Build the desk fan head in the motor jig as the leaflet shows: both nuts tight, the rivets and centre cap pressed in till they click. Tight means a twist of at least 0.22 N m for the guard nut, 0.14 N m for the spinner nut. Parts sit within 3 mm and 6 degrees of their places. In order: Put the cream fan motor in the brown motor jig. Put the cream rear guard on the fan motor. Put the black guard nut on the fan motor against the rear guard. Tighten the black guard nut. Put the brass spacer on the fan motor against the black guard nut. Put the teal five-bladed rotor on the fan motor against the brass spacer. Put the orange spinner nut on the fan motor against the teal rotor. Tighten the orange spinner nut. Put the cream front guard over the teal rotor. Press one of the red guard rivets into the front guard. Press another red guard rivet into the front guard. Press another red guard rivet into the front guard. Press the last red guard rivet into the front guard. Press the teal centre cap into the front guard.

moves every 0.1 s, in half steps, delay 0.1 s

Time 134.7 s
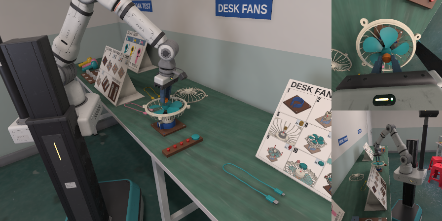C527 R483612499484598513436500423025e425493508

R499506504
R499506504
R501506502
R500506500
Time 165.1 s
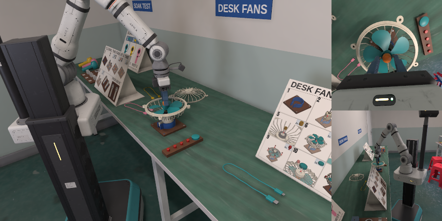C527 R484614500501600500517500401041e420489512

R531494582500476500504
R542508600500470500500
R542510602500468500500
R541510602500468500500
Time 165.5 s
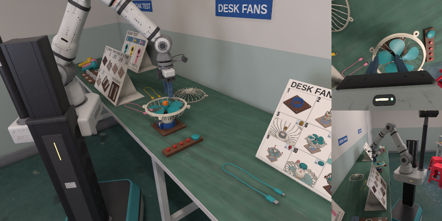C527 R490611514501600500532500405045e421489519

R541514602500466500504
R542514606502466499500
R540510607502468499506
R542508606502468499500
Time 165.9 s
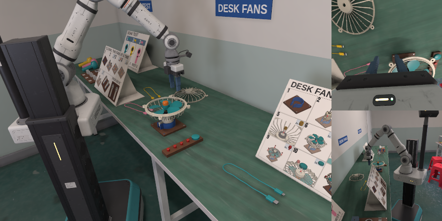C527 R498613535501600500553499415047e428493528

R546506607500468500500
R548506606500468500500
R546508607502468499503
R543510604502468499500
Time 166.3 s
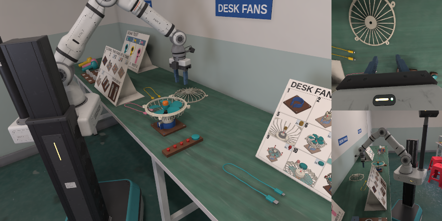C527 R507615556500600500570500429051e434500539

R537512599502468499500
R532522584500474500500
R525528565500480500500
R515522535
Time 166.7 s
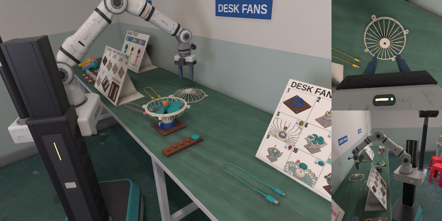C527 R514618576500600500584500445054e440510549

R507508513502496499504
hold
hold
hold
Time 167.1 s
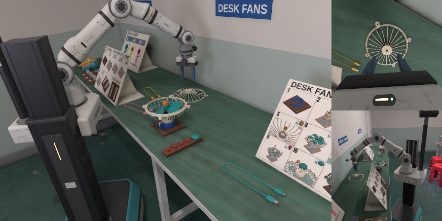C527 R516620580500600500586500449058e442513552

hold
hold
R500528500
R498554501500500500503
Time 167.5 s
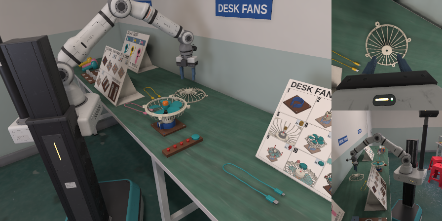C527 R516621580500600501586500449058e442513552

R498572501
R500566500
R499556498500500500494
R499546498
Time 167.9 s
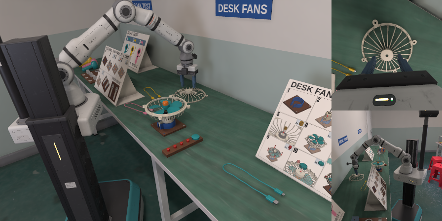C527 R516634581500600500586500449061e446519553

R497528499
hold
hold
R500498500499500498472
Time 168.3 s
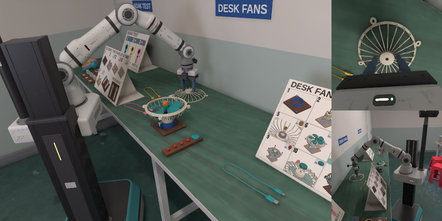C527 R516639580500600500586500449055e447522554

hold
hold
hold
hold
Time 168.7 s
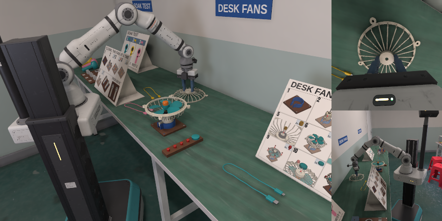C527 R516639580501600500586500449040e447522554

hold
R498470494
R495440485
R487422464
R478428444
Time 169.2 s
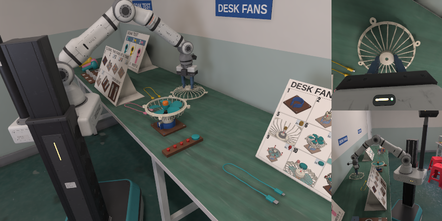C527 R515631578501600500586499449040e445518553

R475430428501498502500
R471432419
R465436413
R459440408
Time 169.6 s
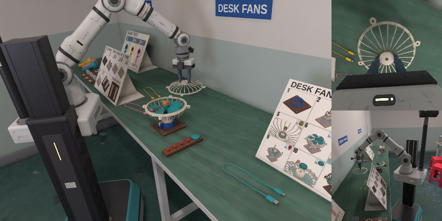C527 R510617564501600501587500450040e438506544

R456446407
R457454409500498500500
R459466408
R460472406
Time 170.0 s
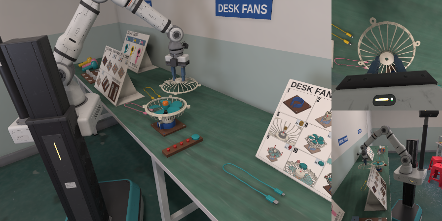C527 R501607546501600501587500451040e428494534

R460476400
R461476395498498501500
R460482393
R460488393
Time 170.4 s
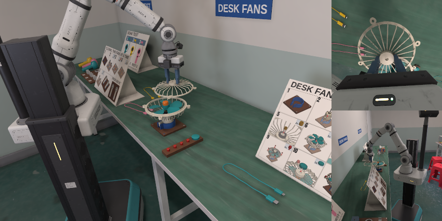C527 R494602525501600501587500451040e420488525

R461494395
R463498401
R469508420
R480518443498498501500
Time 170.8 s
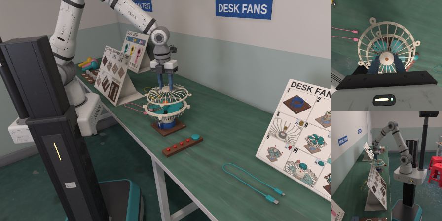C527 R486602505501600501587500451040e414485516

R490532472
R496538489
R499528498
hold
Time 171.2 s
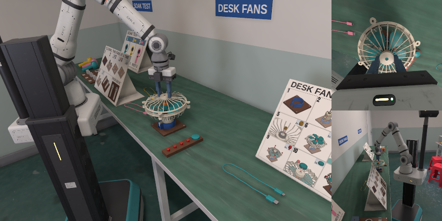C527 R484608499500600500588500452040e416486513

hold
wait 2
R499500503501502502500
R497502503
R499504503
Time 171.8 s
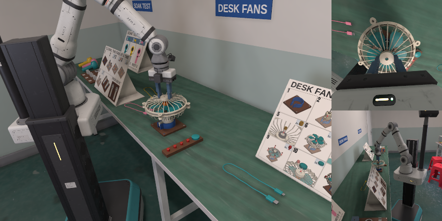C527 R484608499500600500588500452040e417487513

R501504502
R500504500
R500504500
R500504500
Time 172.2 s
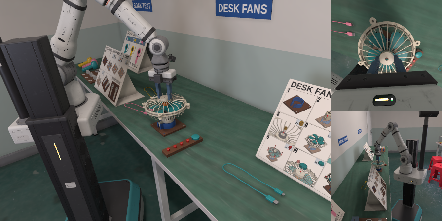C527 R484609500500600501587501452040e417487513

R500504500
R500504500
R500504500
hold
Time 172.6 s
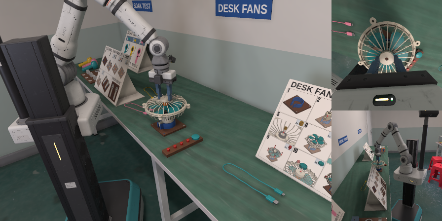C527 R484610500500600501587501452040e418487512

hold
hold
R500500500500500500516
hold
hold
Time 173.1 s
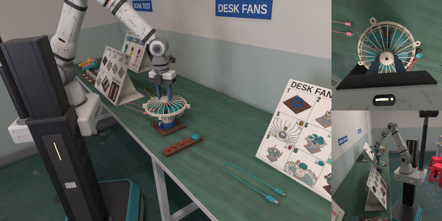C527 R484611500500600501587500452043e418487512

hold
hold
hold
R498476494
R498458484500502500492
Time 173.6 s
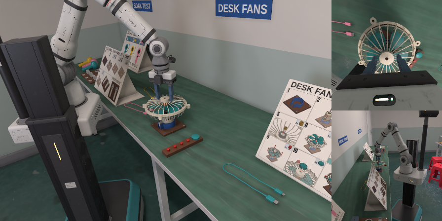C527 R484610499500600501587501452056e418487512

R498464458502504499500
R498490435500506500484
R502512410500508500500
R502522397500508500492
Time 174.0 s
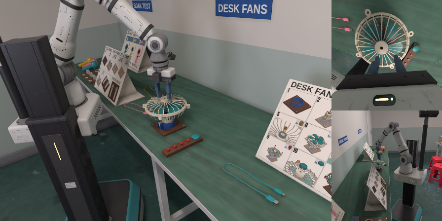C527 R483605490500600501586501449040e415486510

R502530391500510500500
R500536392498510501496
R499546394498510501500
R499554396499510498500
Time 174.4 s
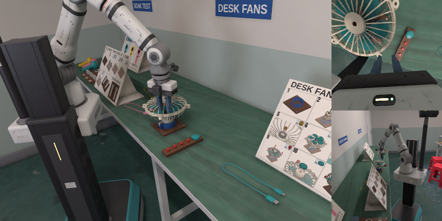C527 R484611469500600501582501443028e419491499

R501562406499508498500
R501566419498508501500
R500570441498506501500
R499568460498504501503
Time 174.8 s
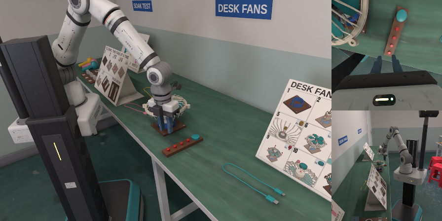C527 R484624451500600501579501438028e425500487

R498546482
R499518496499502498495
hold
R500498500
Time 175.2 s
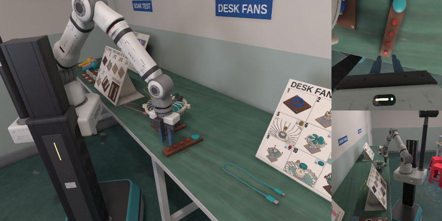C527 R484632447500600501578500437026e429506482

hold
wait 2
R498522507498498501500
R498544511
R498552511
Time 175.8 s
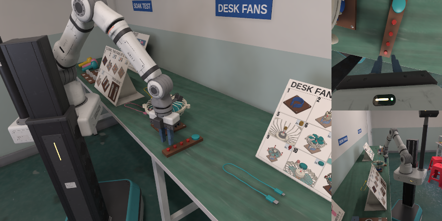C527 R484633447501600500578500437026e430506482

R499542504
R498524501
hold
hold
